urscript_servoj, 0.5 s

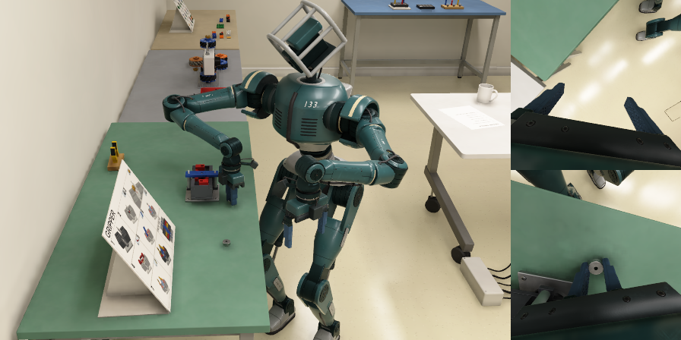R joints 84 41 -104 127 -105 79 -69, 322 -127 16, 0 0 -100, 39 92 0, 25. L joints 83 45 -67 73 -100 106 -80, 551 325 173, 0 0 -100, -96 28 0, 110. Torso joints 366. Base. Camera 1655 977 1046, -71 -53 -46, -60 80 1
servoj([1.4590, 0.7213, -1.8183, 2.2235, -1.8385, 1.3708, -1.2007]) # right
rq_move(197) # right
servoj([1.4560, 0.7837, -1.1715, 1.2788, -1.7418, 1.8482, -1.3970]) # left
rq_move(0) # left
set_torso([0.366])
set_base([0.000, 0.000, 0.0000])

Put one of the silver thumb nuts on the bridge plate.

servoj([1.6474, 0.8019, -1.6672, 2.2985, -1.5600, 1.5083, -1.5585]) # right
rq_move(231) # right
servoj([1.4567, 0.7835, -1.1715, 1.2810, -1.7418, 1.8493, -1.3946]) # left
set_base([0.000, 0.000, 0.0004])
